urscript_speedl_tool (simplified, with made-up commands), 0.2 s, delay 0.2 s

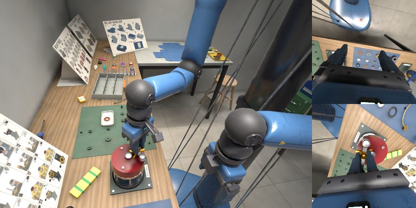R -19 477 370, 0 100 1, -63 1 -78, 19. L 202 453 244, 0 100 0, 21 0 -98, 94. Base. Camera 645, 6 61 79, 100 -9 0

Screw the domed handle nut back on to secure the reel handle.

right: speedl(in_tool([0.000, 0.000, 0.000, 0.03, 0.00, 1.11]), a=5)
right: rq_move(255)
left: speedl(in_tool([0.000, 0.000, 0.000, 0.00, 0.00, 0.00]), a=5)
left: rq_move(0)
set_base([0.000, 0.000, 0.00])
